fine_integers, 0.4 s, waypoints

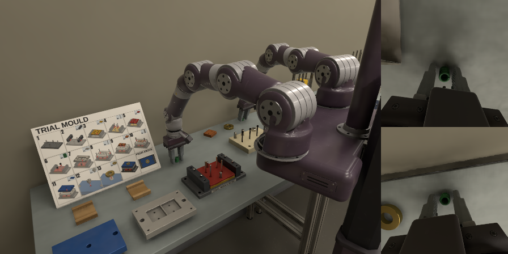R 572 -454 20, 25 -6 -97, -22 -98 0, 33. L 565 96 15, 0 0 -100, -22 -98 0, 33. Base. Camera -158 729 644, 63 -64 -44, -73 -68 -5
57191,-45424,1995,30691,-3438,3954,3272,56474,9575,1526,-31182,3446,1,3310,0,0,0

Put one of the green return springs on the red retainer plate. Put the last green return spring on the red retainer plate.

57092,-45457,1976,30646,-3428,4041,2822,56502,9564,1527,-31186,3447,-4,2709,5,-16,6
